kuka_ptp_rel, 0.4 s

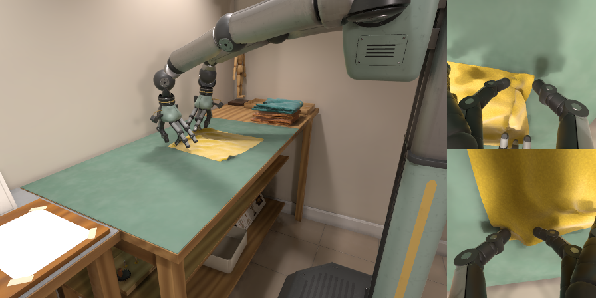R joints 85 3 -122 36 -57 21 42, 717 -123 850, 11 7 -99, 0 100 7, 31, tips 0 -25 145, 23 99 133, 0 24 146, -23 98 133. L joints 83 -8 -141 21 -52 44 -41, 718 100 852, 3 -9 -100, 100 0 4, 31, tips 0 25 145, 23 -96 134, 0 -24 147, -23 -98 133. Torso joints 785. Base. Camera 42 884 1207, 46 -81 -36, -87 -49 -1

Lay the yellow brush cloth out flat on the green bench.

R: GRIP(42.0)
R: SET_thumb({thumb_x 0.0, thumb_y 4.8, thumb_z 0.6})
R: SET_index({index_x 0.0, index_y -0.1, index_z 1.0})
R: SET_middle({middle_x 0.0, middle_y -3.8, middle_z 1.5})
R: SET_ring({ring_x 0.0, ring_y 2.6, ring_z -3.1})
L: GRIP(42.3)
L: SET_thumb({thumb_x 0.0, thumb_y -4.4, thumb_z 0.5})
L: SET_index({index_x 0.0, index_y -3.0, index_z -2.3})
L: SET_middle({middle_x 0.0, middle_y 4.0, middle_z 0.2})
L: SET_ring({ring_x 0.0, ring_y -1.7, ring_z -1.6})
